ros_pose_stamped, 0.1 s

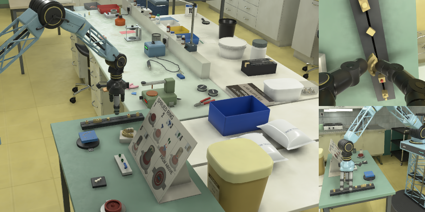R 814 24 939, 0 0 -100, 54 84 0, 10, tips 0 -19 176, 30 106 171, 0 15 178, -30 106 171. Camera -193 -1585 1974, 55 69 -47, 79 -61 3
pose: {position: {x: 0.8137, y: 0.0240, z: 0.9386}, orientation: {x: 0.283, y: 0.959, z: 0.000, w: 0.001}}
gripper: {position: 0.0104}
thumb: {thumb_x: 0.0000, thumb_y: -0.0186, thumb_z: 0.1758}
index: {index_x: 0.0303, index_y: 0.1057, index_z: 0.1710}
middle: {middle_x: 0.0000, middle_y: 0.0151, middle_z: 0.1785}
ring: {ring_x: -0.0303, ring_y: 0.1059, ring_z: 0.1709}

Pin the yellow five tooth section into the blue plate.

pose: {position: {x: 0.7733, y: 0.0106, z: 0.9624}, orientation: {x: 0.377, y: 0.926, z: -0.002, w: -0.003}}
gripper: {position: 0.0000}
thumb: {thumb_x: 0.0000, thumb_y: -0.0143, thumb_z: 0.1750}
index: {index_x: 0.0303, index_y: 0.1054, index_z: 0.1712}
middle: {middle_x: 0.0000, middle_y: 0.0083, middle_z: 0.1762}
ring: {ring_x: -0.0303, ring_y: 0.1058, ring_z: 0.1710}
